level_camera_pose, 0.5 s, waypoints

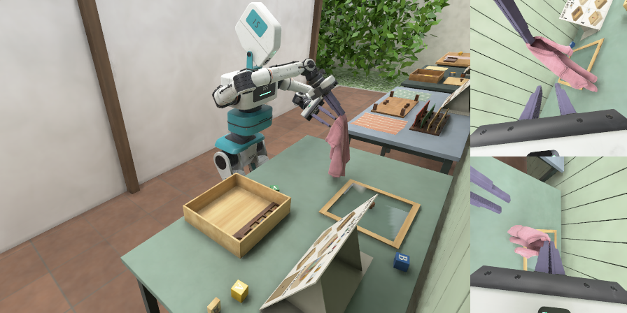R 469 437 1183, 61 74 -27, 47 -62 -63, 3. L 485 536 1327, 50 22 -83, -62 77 -17, 34. Base. Camera 801, -1 48 88, 100 3 0
R617609546561574473547438437003 L621634582550522417438577483034 B500500500

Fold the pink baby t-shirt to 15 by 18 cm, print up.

R617609546561574473547438437001 L616637577562522425429556457034
